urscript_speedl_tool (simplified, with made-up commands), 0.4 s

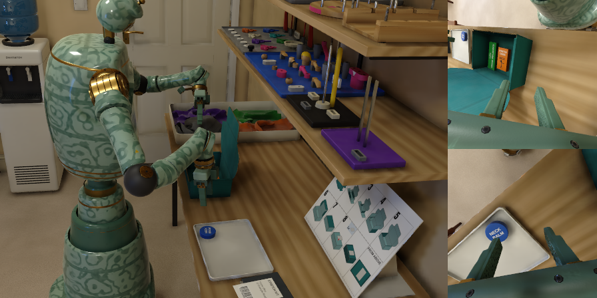R -23 839 1360, 9 100 -2, 23 0 97, 66. L -71 773 1886, 6 77 -64, -7 64 76, 40. Base. Camera 1689, 2 43 90, 100 -4 0

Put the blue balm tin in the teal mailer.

right: speedl(in_tool([-0.049, -0.148, 0.049, 0.02, 0.00, 0.24]), a=5)
right: rq_move(101)
left: speedl(in_tool([0.000, 0.000, 0.000, 0.00, 0.00, 0.00]), a=5)
left: rq_move(163)
set_base([0.000, 0.000, 0.000])
